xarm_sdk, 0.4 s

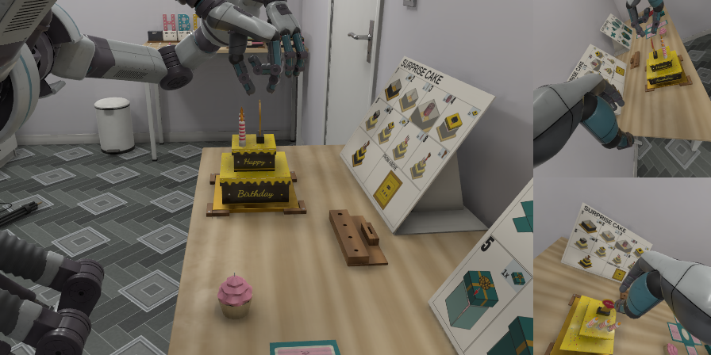R 614 -71 1028, 11 -2 -99, 95 -29 11, 8, tips 21 38 153, 23 79 155, 9 54 93. L 716 240 1004, 0 0 -100, -37 93 0, 68, tips 22 -14 153, 30 -102 155, 6 -102 154. Base. Camera 487 -1012 1239, 14 91 -40, 99 -15 0
right.set_servo_cartesian([614.4, -70.8, 1027.6, 173.7, -1.0, 73.2])
right.set_gripper_position(60)
right.move_thumb(21.3, 37.5, 153.2)
right.move_index(23.2, 78.8, 154.9)
right.move_middle(8.9, 54.0, 92.6)
left.set_servo_cartesian([716.3, 240.2, 1003.7, -179.8, 0.0, -158.1])
left.set_gripper_position(485)
left.move_thumb(21.6, -13.7, 153.4)
left.move_index(30.0, -101.8, 154.6)
left.move_middle(5.8, -102.3, 154.4)
base.move(0.0, 0.0, 0.0)

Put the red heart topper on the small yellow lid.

right.set_servo_cartesian([613.4, -84.3, 1059.4, 173.8, -1.0, 74.7])
right.set_gripper_position(235)
right.move_thumb(21.3, 20.1, 153.2)
right.move_index(21.7, 95.9, 154.9)
right.move_middle(8.9, 54.0, 92.7)
left.set_servo_cartesian([716.3, 240.3, 1003.4, -179.8, 0.0, -158.1])
left.set_gripper_position(489)
left.move_thumb(21.4, -13.8, 153.4)
left.move_index(30.0, -101.7, 154.6)
left.move_middle(5.8, -102.4, 154.4)
base.move(0.0, -0.1, 0.0)
